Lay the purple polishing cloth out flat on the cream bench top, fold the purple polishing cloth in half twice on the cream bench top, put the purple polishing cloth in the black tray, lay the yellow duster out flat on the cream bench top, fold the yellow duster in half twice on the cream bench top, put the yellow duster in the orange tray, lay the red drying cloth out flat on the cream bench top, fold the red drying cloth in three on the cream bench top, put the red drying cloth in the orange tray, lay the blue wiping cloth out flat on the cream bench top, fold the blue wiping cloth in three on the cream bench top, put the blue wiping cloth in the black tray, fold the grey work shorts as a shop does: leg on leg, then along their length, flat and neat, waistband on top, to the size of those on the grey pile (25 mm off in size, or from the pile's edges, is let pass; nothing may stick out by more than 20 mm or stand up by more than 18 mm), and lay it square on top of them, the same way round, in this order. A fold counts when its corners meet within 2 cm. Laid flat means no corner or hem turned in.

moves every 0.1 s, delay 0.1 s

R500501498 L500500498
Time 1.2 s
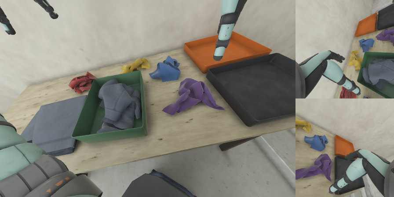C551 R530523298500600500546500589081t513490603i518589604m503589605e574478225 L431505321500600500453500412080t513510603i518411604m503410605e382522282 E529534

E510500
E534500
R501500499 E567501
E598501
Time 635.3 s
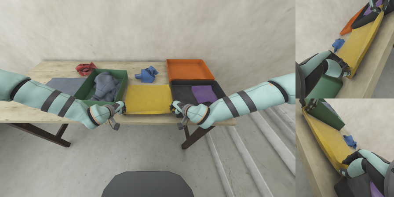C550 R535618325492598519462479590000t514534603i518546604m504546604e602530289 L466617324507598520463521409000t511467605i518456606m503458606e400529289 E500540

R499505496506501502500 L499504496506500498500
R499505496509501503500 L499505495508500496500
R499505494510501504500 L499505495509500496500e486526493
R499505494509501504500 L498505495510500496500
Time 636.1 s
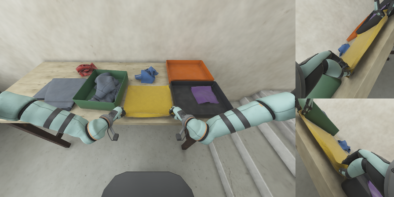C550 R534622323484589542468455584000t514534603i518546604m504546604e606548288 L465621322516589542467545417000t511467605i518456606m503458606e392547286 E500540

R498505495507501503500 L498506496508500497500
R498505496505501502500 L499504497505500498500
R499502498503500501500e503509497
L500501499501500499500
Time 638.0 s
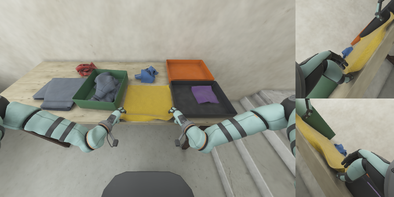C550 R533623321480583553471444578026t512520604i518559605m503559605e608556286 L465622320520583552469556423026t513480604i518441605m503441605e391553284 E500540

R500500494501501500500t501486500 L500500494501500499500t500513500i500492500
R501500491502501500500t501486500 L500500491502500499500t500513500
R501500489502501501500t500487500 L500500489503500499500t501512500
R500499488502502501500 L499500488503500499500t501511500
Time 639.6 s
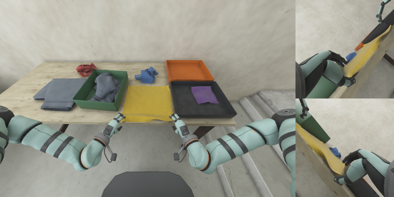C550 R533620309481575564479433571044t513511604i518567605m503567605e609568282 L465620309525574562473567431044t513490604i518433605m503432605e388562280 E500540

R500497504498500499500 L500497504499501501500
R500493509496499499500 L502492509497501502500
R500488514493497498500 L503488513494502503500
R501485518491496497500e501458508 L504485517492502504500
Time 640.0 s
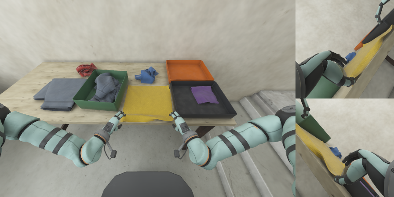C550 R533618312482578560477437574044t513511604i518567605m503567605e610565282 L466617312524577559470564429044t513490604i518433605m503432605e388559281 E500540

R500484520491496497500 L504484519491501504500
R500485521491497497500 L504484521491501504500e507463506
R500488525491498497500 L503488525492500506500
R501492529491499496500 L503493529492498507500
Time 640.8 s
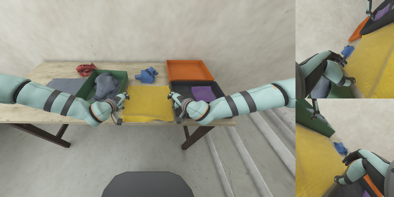C550 R533609336487593534466463587044t513511604i518567605m503567605e606535287 L469609335507592537464537415044t513489604i518432605m503432605e397533288 E500540

R500494531491499496500 L503494532493497507500e527476510
R499495531491500496500 L502495533492496508500
R500498529492501496500 L502498530493495507500
R502505526493503496500 L501504526494495506500
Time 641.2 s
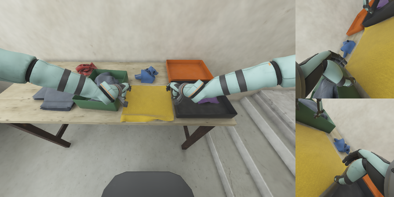C550 R533606349492598521464478590044t513511604i518567605m503567605e597524290 L469606349495596526465523409044t513489604i518432605m503432605e409523293 E500540

R502510524494505496500 L499508524495493505500
R502514522495506496500 L499512523496492504500
R501515521496507496500e476507512 L499513522496492505500e522510510
R500515521496507496500e476511512 L500513521495492505500
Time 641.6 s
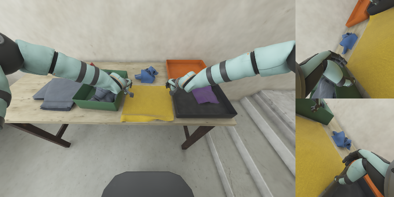C550 R534611360499599512470488595044t513511604i518567605m503567605e585521295 L469610360486598517474513404044t513489604i518432605m503432605e421522297 E500540

R501515520495506496500e476512511 L500514521495492504500e521517510
R501515520495506496500e476513510 L501515520496493504500e517524509
R501515520496506497500e480517509 L499516519496493504500
R502512517497505497500e486519507 L499513518497494504500
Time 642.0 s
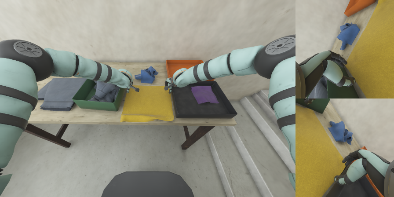C550 R534618370505600504478498598044t513511604i518567605m503567605e575527300 L469616370479597507485504401044t513489604i518432605m503432605e429530301 E500540

R502512511498503498500 L499513512498496502500
R502509507e499516503 L499510507500499501500
R502510504 L498511504
R501509504e503514502 L498510504
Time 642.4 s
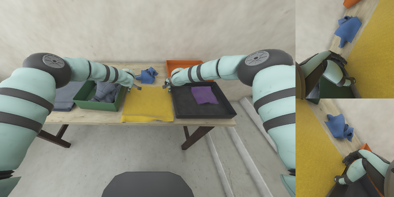C550 R535623375507600500482501598044t513511604i518567605m503567605e571535303 L468622375476597503489500401044t513489604i518432605m503432605e435537303 E500540

R501507504 L499508503
R501505502e503510501 L499506502
hold
R500501499
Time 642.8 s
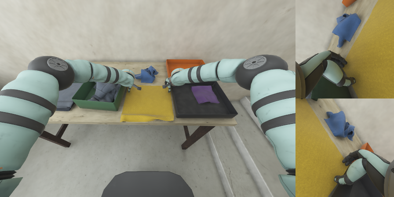C550 R536624376507600501482501598044t513511604i518567605m503567605e572538302 L468624376475597503489500401044t513489604i518432605m503432605e436540303 E500540

hold
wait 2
L500501499
R500501498
R501502498 L499502499
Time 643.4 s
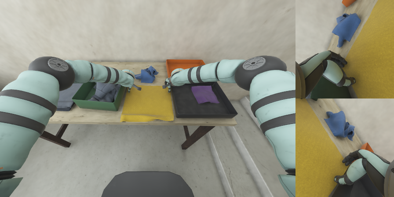C550 R536624376507600501482500598044t513511604i518567605m503567605e572539303 L468624376475597503489501401044t513489604i518432605m503432605e436540303 E500540

R501503498
R500502499 L499502499
hold
hold
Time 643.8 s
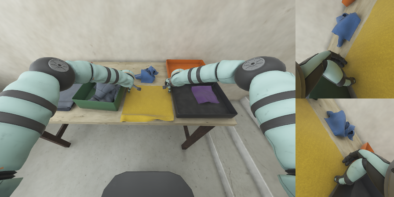C550 R536625376507600501482500598044t513511604i518567605m503567605e572539303 L467625376475597503489501401044t513489604i518432605m503432605e436541304 E500540

hold
R500501501 L500501501
R499502504 L500502503
R499502506 L500502504499499500500
R499502506 L500503505
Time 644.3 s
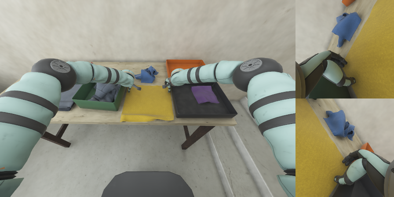C550 R536625378507600501482500598043t513511604i518566605m503567605e572540303 L467625378475597503489501401044t513489604i518433605m503432605e437542304 E500540

R499502506i500502500 L500503505
R499502506500500499500 L499503504
Li500496501
Ri501503501
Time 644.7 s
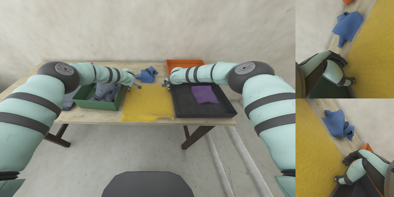C550 R535625381507600501482500598043t513511604i517566605m503567605e570543304 L467625380476597503490500400043t513489604i518435605m503432605e438544304 E500540

Li500495501
hold
L499503500i501496500
Li501496500
R499502501 L500503500i501496500
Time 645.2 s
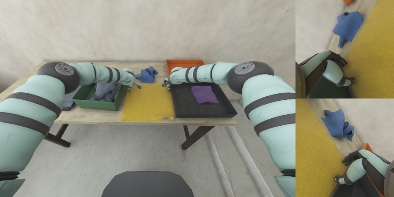C550 R535625381507600501482500598044t513511604i518567606m503567605e570543304 L467625380476597503490500401044t513489604i517433605m503432605e438544304 E500540

R499502504 L500503501
R500502505i500502500 L500502502
R500502505500499500500 L500503503
R500502504 L500503502499500500500
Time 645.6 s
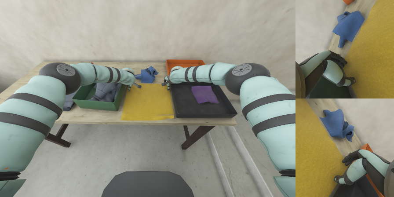C550 R535625383508600501482500598044t513511604i518568606m503567605e569545304 L467625381476597503490500400045t513489604i518432605m503432605e438545304 E500540

hold
R500502500
Ri499502499
hold
R500500499 L500501499i501498500
R499496499499500500500i500501500 L500497499
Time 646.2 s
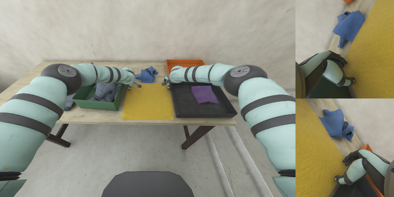C550 R535625384508600501481500598044t513511604i517569605m503567605e568546304 L467625382476597502490500400044t513489604i518432605m503432605e439545304 E500540

R499491499i500499500 L501492499
R499486499500501500500 L501486498i500501500
R498485494501500501500 L500484494501502499500i499502500
R497487486502498502500 L500485488502504498500
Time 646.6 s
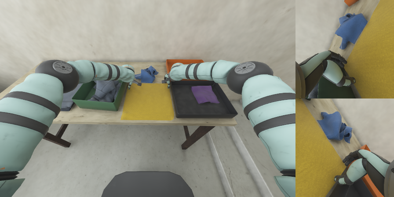C550 R535621383507600501482501598044t513511604i517569605m503567605e569543303 L468620381476597502490500401045t513489604i518431605m503432605e438543303 E500540

R496489480503497502500 L501486483503505497500
R495490476504496503500 L502486480504506496500
R496490474504496503500e517480493 L501487477504506496500e482478493
R496490473504496503500 L500488477504506496500
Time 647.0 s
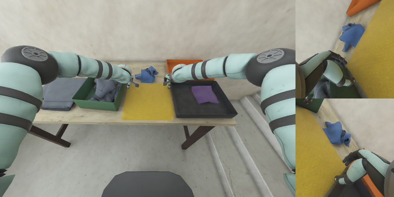C550 R533615375503600507477494597044t513511604i517568605m503567605e575534301 L468614374481598510481506402044t513489604i518432605m503432605e430533302 E500540

R496491473504495503500 L501489477504507496500
R496491475504495503500 L501489478504507497500
R496491476504495503500 L501489479504506496500
R497492475504495504500 L501488479504506496500
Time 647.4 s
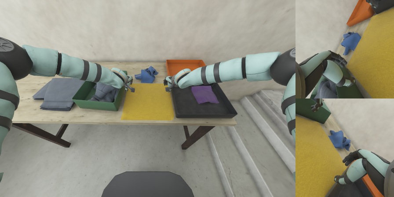C550 R531611364498599514470486595044t513511604i517568605m503567605e586530298 L469608365488598518472514405044t513489604i518432605m503432605e420527298 E500540

R498492478503496503500e517498491 L501490481503506497500
R498494484502497502500 L502493485502505498500
R499497490 L501497491501503498500
R500500495501500501500 L500500497
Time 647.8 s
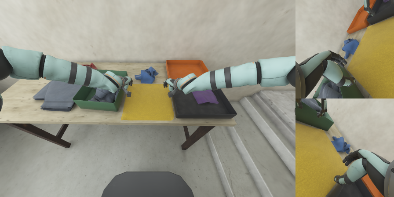C550 R530608357493598518466481592044t513511604i517568605m503567605e594530294 L470604358493597524465520408044t513489604i518432605m503432605e412525295 E500540

L500500499
R500501500 L500500499
hold
hold
R501500493t500496500i500503500m500504500 L499501493501501499500t499503500i500497500m500496500
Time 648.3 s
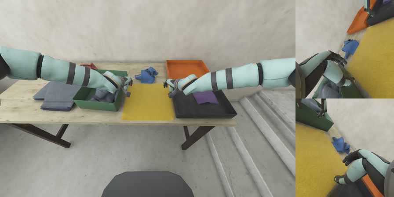C550 R530608356493598519466480592044t513511604i517568605m503567605e595531293 L470604358494597524465520408044t513489604i518432605m503432605e411525294 E500540

R501499487501499500500t500491500i500508500m500509500 L498501486502502498500t499509500i500491500m500491500
R501498481503499501500t500486500i500513500m500514500 L496501479502503497500t500514500i500486500m500486500
R502498476504500501500t500486500i500511501m500514500 L495501474502504496500t500514500i500487500m500486500e480504490
R502498474504500501500i500508500e513503492 L495501472503505495500i500492500
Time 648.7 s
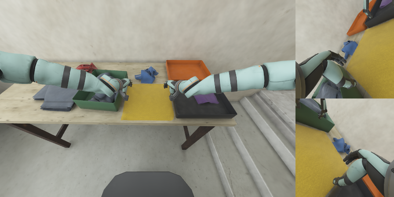C550 R530607352492597521466478591061t513503604i517576605m503576605e598532291 L469604353498597526463523410061t513497604i518423606m503424605e406527292 E500540

R502499473504500502500i500504500 L496503471503505495500
R502501473504500502500 L496503471502504495500
R502503474505500501500 L496504472503504495500
R503505474505501501500 L496507473504503495500e482512488
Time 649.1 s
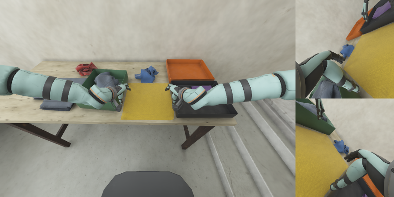C550 R531605340490596527466471590079t513494604i517585605m503585605e605533287 L468604340507595530459530414079t513506604i518415606m503415605e396530286 E500540

R503507473505501502500 L496510474504502495500
R502508473506501502500 L496511473504502495500
R502509474506501502500e507517496 L496511474504501495500
R502507479505501502500 L496508479504501496500
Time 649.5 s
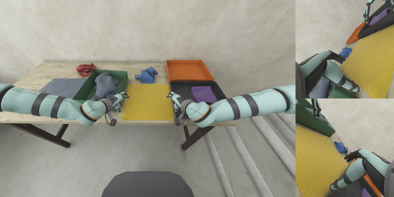C550 R532608329488593536469462587079t513494604i517585605m503585605e610541285 L466608329515592536459539418079t513506604i518415606m503415605e388538281 E500540

R501505485503501501500 L497506485503501497500
R500503492 L499504491
R500502497 L499502497
R500501499500500500500
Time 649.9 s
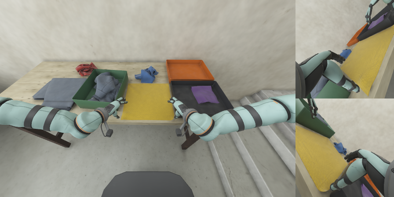C550 R533609323487590541471457585079t513494604i517585605m503585605e611545283 L465609322519590540460544420079t513506604i518415606m503415605e384542278 E500540

hold
R500502499501500501500 L500501498
R500505495503501501500 L499505495502500499500
R500508491505502501500 L498509492504500498500e498511498
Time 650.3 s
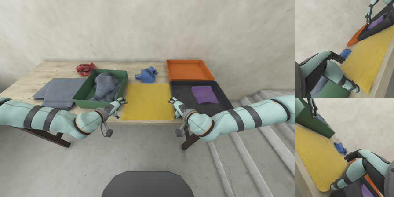C550 R533610322486590542471456585079t513494604i517585605m503585605e611547283 L465610322520590540460544420079t513506604i518415606m503415605e383544277 E500540

R500512488507503502500 L496514489507499497500
R500516485509503503500e497530499 L495517487509499496500
R500517483510503503500 L495518485509499495500
R499517482510504503500 L495519483509499495500
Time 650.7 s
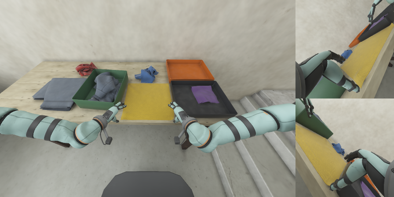C550 R533614318486585551476447581079t513494604i517585605m503585605e611556283 L464615318523585548462553424079t513506604i518415606m503414605e382551275 E500540

R499518483510504503500 L494519483509499495500
R499519484511504503500 L494518485509499496500e499525492
R499519488510503502500 L497517489509499496500
R500518492509503502500e492526493 L499516494509500496500
